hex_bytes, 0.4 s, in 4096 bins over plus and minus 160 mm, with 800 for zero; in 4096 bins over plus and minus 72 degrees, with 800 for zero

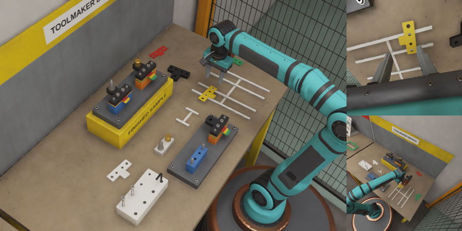R 242 1172 1225, 0 100 1, -82 -1 57, 48. Camera 1292, 5 76 65, 100 -7 0

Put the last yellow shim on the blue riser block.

7C6848A53805802840662
